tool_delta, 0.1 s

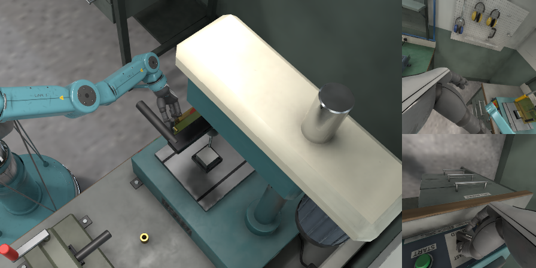R -8 1316 724, 24 41 -88, 53 71 47, 18, tips 15 24 124, 15 70 126, 6 44 74. L -360 783 1014, 49 55 -68, -61 -34 -72, 96, tips 15 12 123, 21 -106 124, 4 -106 125. Camera 1379, 6 88 46, 100 -6 0

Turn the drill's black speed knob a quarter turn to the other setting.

R500501502500500500499t500499500i500500500m500500500 L500500500
